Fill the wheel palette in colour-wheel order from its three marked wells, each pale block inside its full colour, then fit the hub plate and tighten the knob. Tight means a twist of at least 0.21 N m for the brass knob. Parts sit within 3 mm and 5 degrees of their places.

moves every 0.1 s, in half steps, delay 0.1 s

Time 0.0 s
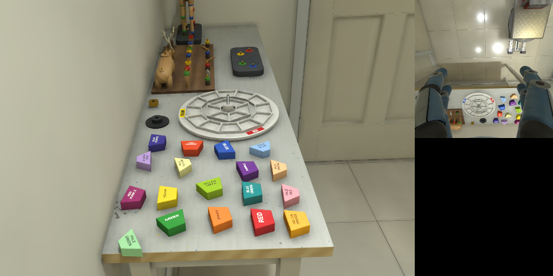C532 R615556484500600500500500400126t518426647i518574647m482574647r482426647e626448402

hold
R494502498500502500500
R486508497500504500500
R467518493500510500500
R449526490500518500500
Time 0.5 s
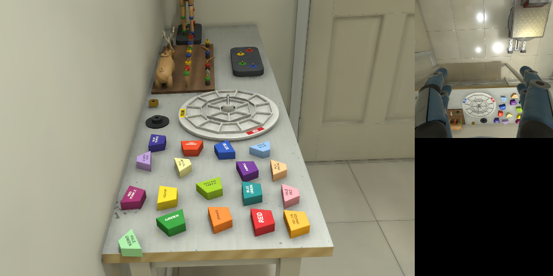C532 R612558483500600500496500400126t518426647i518574647m482574647r482426647e624448402

R430534484500524500500
R418540481500528500500
R412544479500530500500
R412546481500532500500
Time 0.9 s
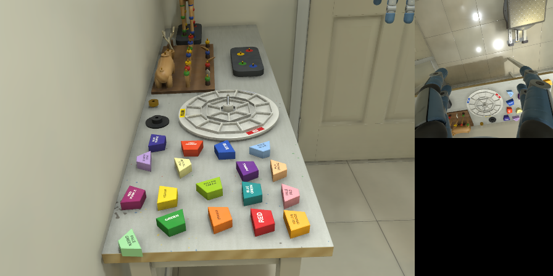C532 R596566480501600500477500403126t518426647i518574647m482574647r482426647e617450404

R412546479500532502500
R410546479500532502500
R410546477500532500500
R408546479500532500500
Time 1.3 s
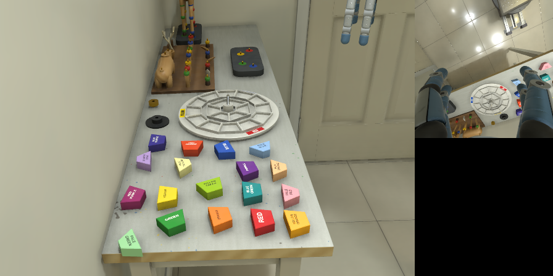C532 R577576475501600500455500411126t518426647i518574647m482574647r482426647e607455407

R408544479500530502500
R408542481500530502500
R410544481500532502500
R410544481500532500500
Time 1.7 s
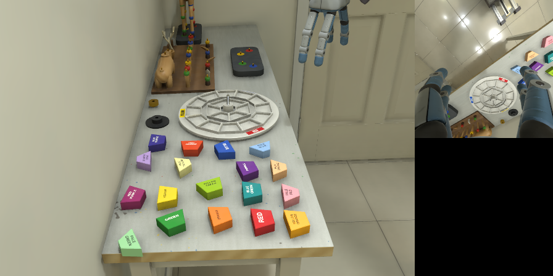C532 R558585471500600500436500423126t518426647i518574647m482574647r482426647e595461409

R410544481500530500500
R406546482500530502500
R408548481500532502500
R408550481500532502500
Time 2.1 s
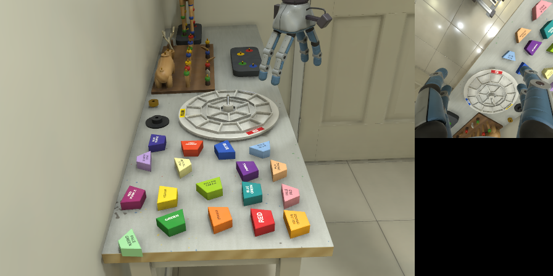C532 R539594467500600500421500439126t518426647i518574647m482574647r482426647e583470411

R414546483500528500500
R425540486502526500500
R443530489502520502500
R465520491500512502500
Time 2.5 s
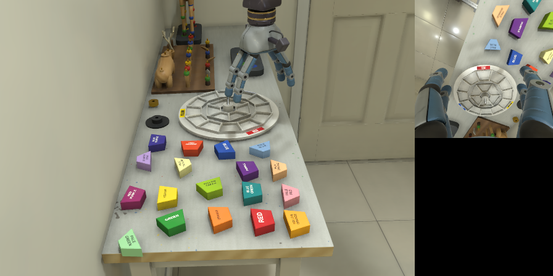C532 R523603464501600500411501455126t518426647i518574647m482574647r482426647e573479411

R484510495500506502500
hold
R498500500500500500500
hold
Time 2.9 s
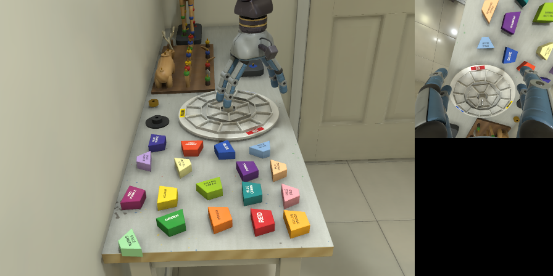C532 R521604463500600500409500458126t518426647i518574647m482574647r482426647e571481411

hold
hold
R502500500
R504500500 B501500500
R506500502 B503500500
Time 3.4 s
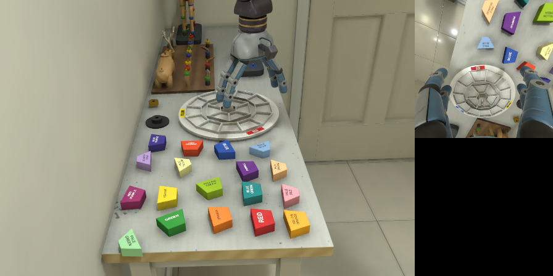C532 R521604463500600500409500458126t518426647i518574647m482574647r482426647e571481411

R508500501 B505500500
R512500501 B506500500
R514500499 B507500500
R516500499 B508500500
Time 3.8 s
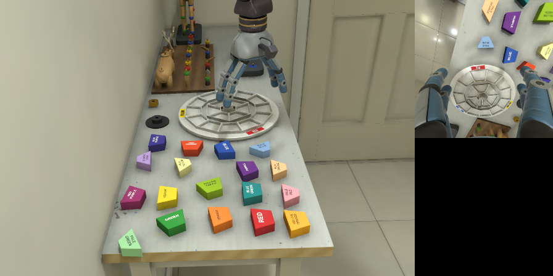C532 R521604463500600500409500458126t518426647i518574647m482574647r482426647e570480411

R518500499 B510500500
R522500500 B511500500
R524500500 B512500500
R526500502 B513500500
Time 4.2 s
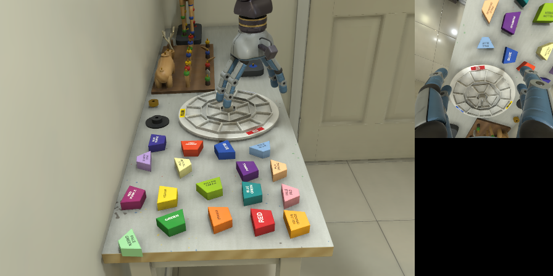C532 R521604463500600500409500457126t518426647i518574647m482574647r482426647e568478411

R528500502 B514500500
R530500500 B515500500
R530498500 B516500500
R532500499 B517500500
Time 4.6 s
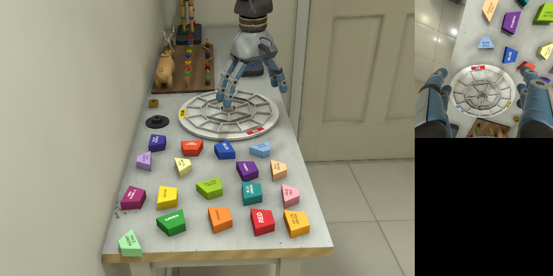C532 R521604463500600500410500457126t518426647i518574647m482574647r482426647e565475412

R534500501 B517500501
R534500499 B517500501
R532500499 B517501500
R534500501 B518501500
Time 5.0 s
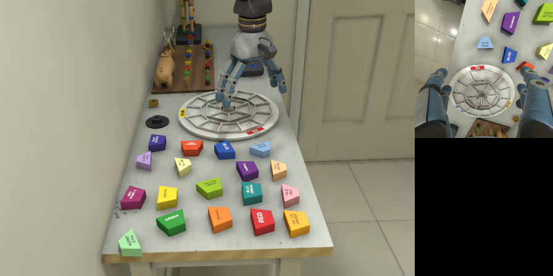C532 R521604463500600500410500457126t518426647i518574647m482574647r482426647e561473412

R536500501 B518500500
R534500501 B517499500
R532500499 B517500500
R532500499 B517501500
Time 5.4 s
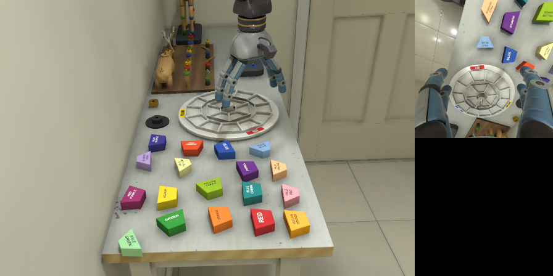C532 R521604463500600500410500457126t518426647i518574647m482574647r482426647e558471412

R532500497 B517500500
R532500501 B516499500
R530500502 B515500500
R526500500 B514501500
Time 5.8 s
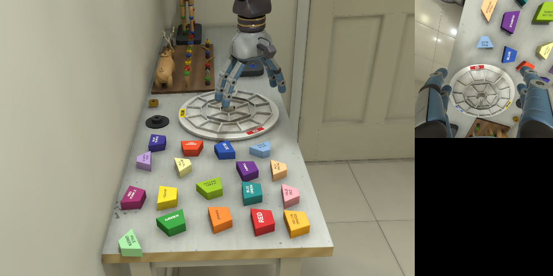C532 R520604463500600500410500457126t518426647i518574647m482574647r482426647e554469413

R526500500 B513500500
R524500500 B512500500
R522500500 B511500500
R518498499 B510500501
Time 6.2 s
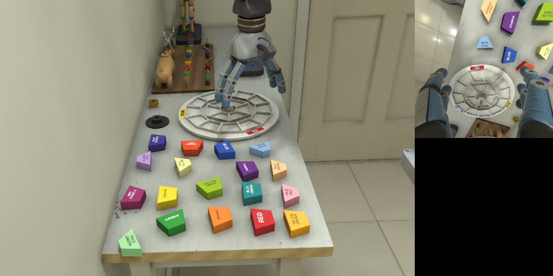C532 R520604463500600500410500457126t518426647i518574647m482574647r482426647e552468413

R516500501 B509500500
R514500499 B508500500
R512502501 B506500500
R510500499 B505500500
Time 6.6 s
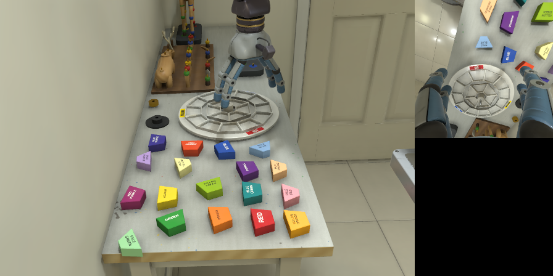C532 R520604463500600500410500457126t518426647i518574647m482574647r482426647e550467413

R506500502
R502500502 B502500500
R504500500
R506500500 B500500499
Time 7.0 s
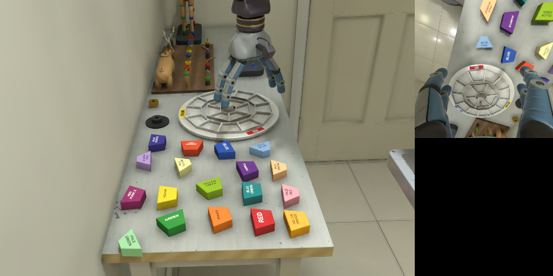C532 R520604463500600500410500457126t518426647i518574647m482574647r482426647e549467413

R506500498
R500500496 B500500497
R493500493500498500500 B500500496
R491500491 B500500494
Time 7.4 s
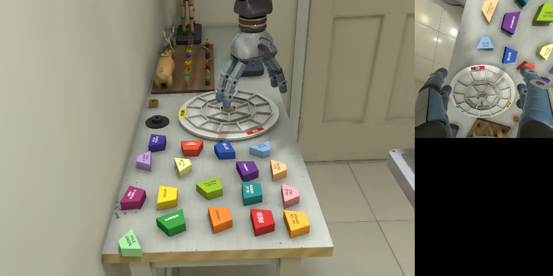C532 R521604463500600500409500458126t518426647i518574647m482574647r482426647e550466414

R489500489500498500500 B500500494
R489500489500498500500 B500500493
R487500487500496500500 B500500492
R487500485500496500500 B500500491
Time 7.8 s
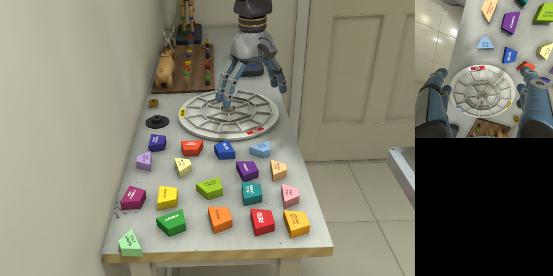C532 R521604463500600500409500458126t518426647i518574647m482574647r482426647e550466414

R482500481500496500500 B500500490
R482500481500496500500 B500500489
R480500480500494500500 B500500488
R478500478500494500500 B500500487
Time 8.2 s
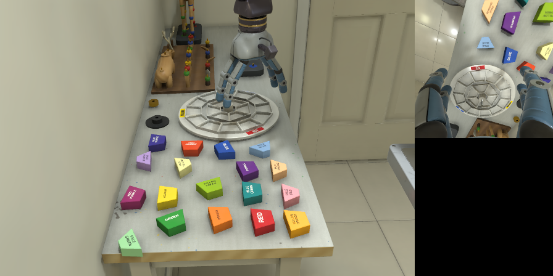C532 R521604463500600500410500457126t518426647i518574647m482574647r482426647e550465415

R478500476500494500500 B500500486
R478500476500494500500 B500500485
R474500474500494500500 B500500485
R472500472500494500500 B500500484
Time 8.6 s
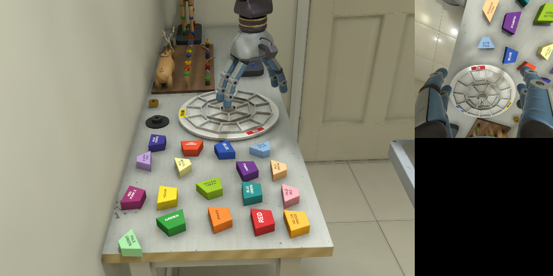C532 R521604463501600500410501457126t518426647i518574647m482574647r482426647e550464416

R473500470500494500500 B500500483
R473500468498494500500 B500500482
R471500468498492500500 B500500481
R467500467500492500500 B500500480
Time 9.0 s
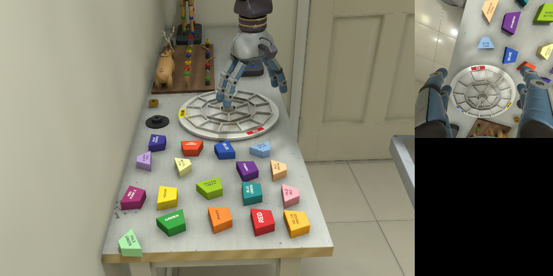C532 R521604463501600500409500458126t518426647i518574647m482574647r482426647e550464418

R467500465500492502500 B500500480
R467500465500492500500 B500500480
R467500465500492500500 B500500479
R463500463500492500500 B500500478
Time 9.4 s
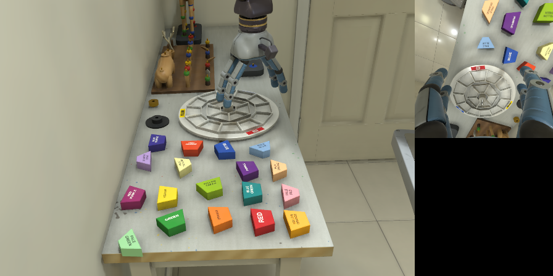C532 R521604463501600500409501458126t518426647i518574647m482574647r482426647e550463420

R463500461500490500500 B500500477
R462500459500490500500 B500500477
R464500459500490500500 B500500476
R462500459500490500500 B500500476
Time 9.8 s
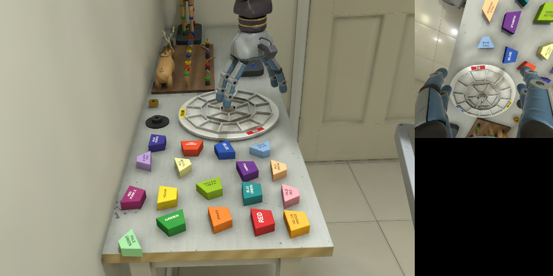C532 R521604463501600501409501458126t518426647i518574647m482574647r482426647e550462422

R461500459498490500500 B500500475
R460500457498490502500 B500500475
R460500457500490502500 B500500475
R460500455500490500500 B500500475
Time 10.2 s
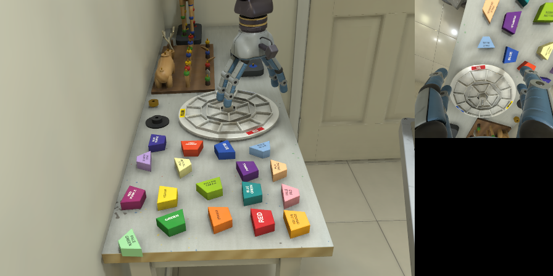C532 R521604464500600500410500457126t518426647i518574647m482574647r482426647e550461424

R458500455500490500500 B500500474
R458500455500490500500 B500500474
R458500455500490500500 B500500474
R458500455500490500500 B500500474
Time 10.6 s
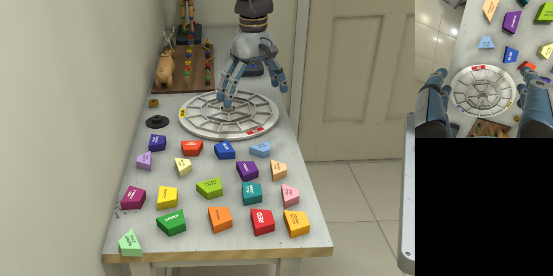C532 R521604464500600500409501458126t518426647i518574647m482574647r482426647e550460425

R458500455500490500500 B500500473
R458500455498490500500 B500500473
R458500453498490500500 B500500474
R458500453500490500500 B500500474
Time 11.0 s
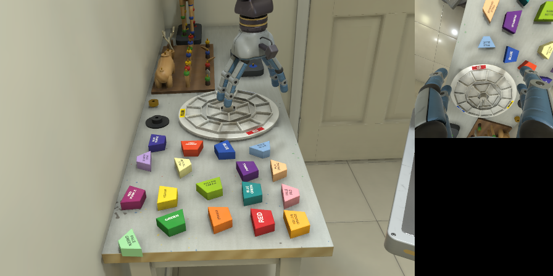C532 R522604464501600500409500458126t518426647i518574647m482574647r482426647e551459428

R458500455500490500500 B500500474
R458500457500490502500 B500500473
R458500455500488502500 B500500474
R458500455500488500500 B500500474
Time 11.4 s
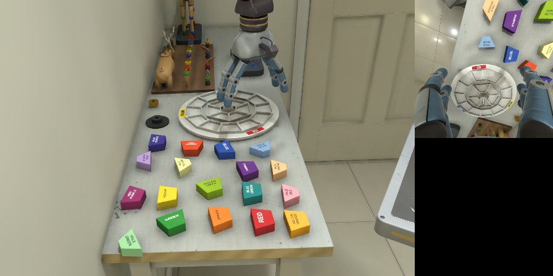C532 R522604464500600501409500458126t518426647i518574647m482574647r482426647e552459429

R458500455498490500500 B500500475
R460500457498490500500 B500500475
R460500457500490500500 B500500475
R460500457500490500500 B500500475
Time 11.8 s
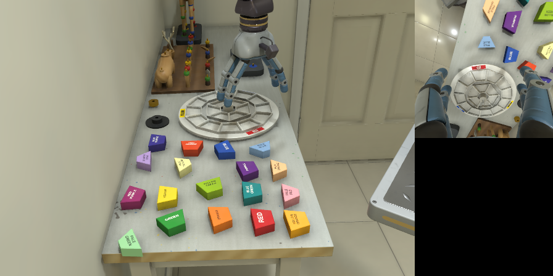C532 R522604464500600500409500458126t518426647i518574647m482574647r482426647e553459431

R462500457500492500500 B500500475
R462500459500492500500 B500500476
R463500461500490500500 B500500477
R463500461500490500500 B500500477
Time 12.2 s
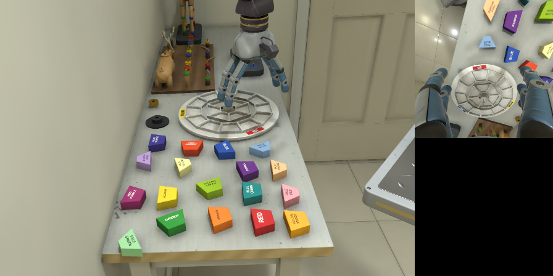C532 R522604464501600500409501458126t518426647i518574647m482574647r482426647e554458432

R465500463500492500500 B500500477
R465500463500492502500 B500500478
R465500465498492502500 B500500479
R467500465498492500500 B500500480
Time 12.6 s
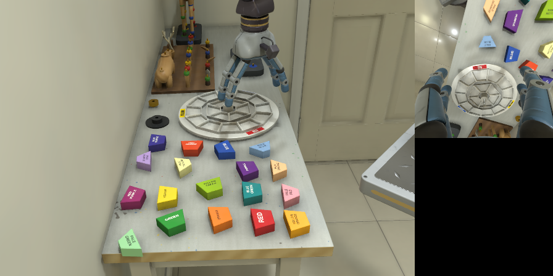C532 R522604464500600500409500459126t518426647i518574647m482574647r482426647e555458433

R467500467500492500500 B500500480
R469500466500492500500 B500500481
R471500470500492500500 B500500481
R471500470500492500500 B500500482
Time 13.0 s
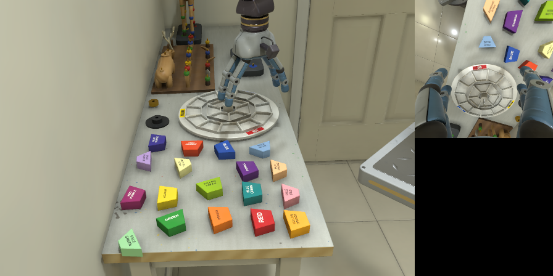C532 R522604465500600500409500458126t518426647i518574647m482574647r482426647e556459434

R473500470500494500500 B500500483
R474500472500494500500 B500500484
R476500476500494500500 B500500485
R476500476500494500500 B500500486
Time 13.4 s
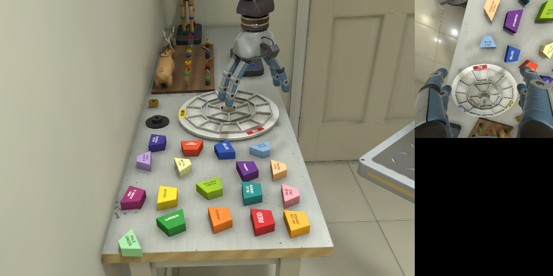C532 R522604465500600500409501459126t518426647i518574647m482574647r482426647e557459435

R478500478500494500500 B500500487
R480500480 B500500488
R482500481498496500500 B500500488
R482500481498496500500 B500500489
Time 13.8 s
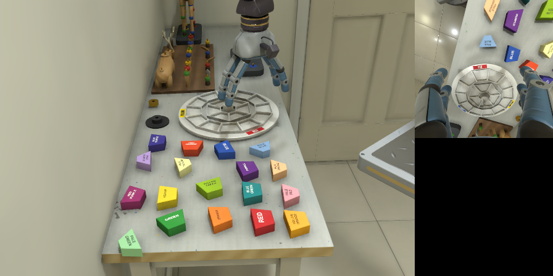C532 R522604465500600500409500459126t518426647i518574647m482574647r482426647e557459435

R485500483500496500500 B500500490
R487500485500496500500 B500500492
R489500487 B500500492
R489500489500498500500 B500500493
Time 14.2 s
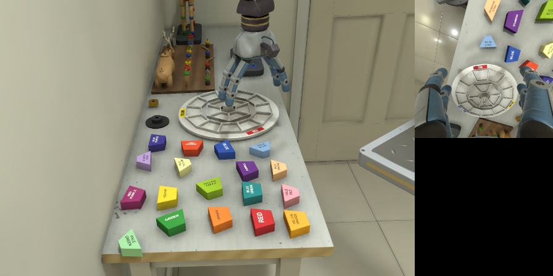C532 R523604465501600500409500459126t518426647i518574647m482574647r482426647e558459435

R491500491 B500500494
R491500493500498502500 B500500496
R494500495 B500500497
R496500496500498500500 B500500497
